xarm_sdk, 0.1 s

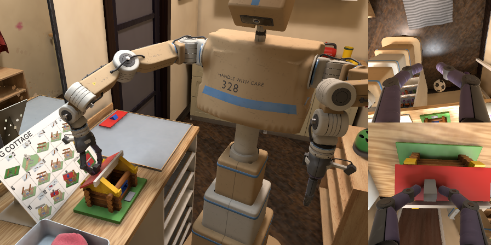R 470 -422 154, -8 21 -97, -98 -22 3, 31, tips 0 -24 145, 0 24 146. L 374 290 267, 0 0 -100, 100 4 0, 24, tips 0 20 146, 0 -20 147. Base. Camera 1113 279 841, -78 -41 -48, -48 88 3
right.set_servo_cartesian([470.5, -422.1, 153.8, 178.1, 12.7, -78.0])
right.set_gripper_position(206)
right.move_thumb(0.0, -23.6, 145.4)
right.move_index(0.0, 23.5, 146.4)
left.set_servo_cartesian([373.7, 289.6, 267.0, 179.9, -0.1, 92.4])
left.set_gripper_position(162)
left.move_thumb(0.0, 20.4, 146.2)
left.move_index(0.0, -20.3, 146.8)
base.move(0.0, 0.0, 0.0)

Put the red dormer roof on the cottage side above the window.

right.set_servo_cartesian([470.2, -422.2, 157.6, 178.1, 12.7, -78.0])
right.set_gripper_position(212)
right.move_thumb(0.0, -24.0, 145.4)
right.move_index(0.0, 23.9, 146.5)
left.set_servo_cartesian([373.7, 289.5, 267.0, 179.9, -0.1, 92.4])
left.set_gripper_position(163)
left.move_index(0.0, -20.7, 146.0)
